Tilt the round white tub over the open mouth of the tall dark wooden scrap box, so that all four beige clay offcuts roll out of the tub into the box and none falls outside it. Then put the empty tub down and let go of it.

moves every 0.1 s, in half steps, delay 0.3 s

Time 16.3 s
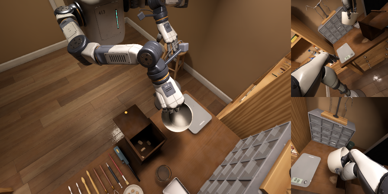C559 R532616314516597516549506413000t517540624i520553626m506550624r488550622l473551608e448587350 L528621393500600500437500578096t515512623i521394624m504394625r487393622l472396602e553590465

R516552510478482524500
R508566506480478522500
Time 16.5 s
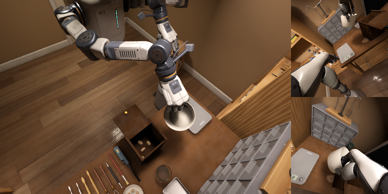C559 R534619316505599509552505415000t517540624i520553626m506550624r488550622l473551608e454585355 L528621393500600500437500578096t515512623i521394624m504394625r487393622l472396602e553590465

R506580504480476518500
R504594504480474516500
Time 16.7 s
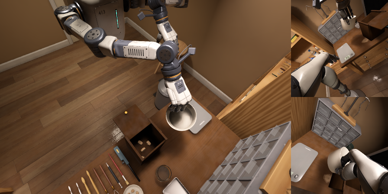C559 R536624317495600501557504418000t517540624i520553626m506550624r488550622l473551608e460585359 L528621394500600500437500578096t515512623i521394624m504394625r487393622l472396602e553590465

R502602504482474514500
R502608504486474510500
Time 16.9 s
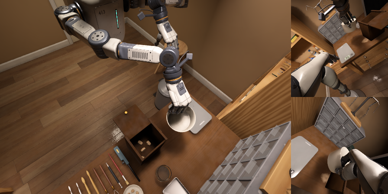C559 R536631317486599493564503423000t517540624i520553626m506550624r488550622l473551608e462588361 L528621394500600500437500578096t515512623i521394624m504394625r487393622l472396602e553590465

R502606502488476506500
R500598500492480504500
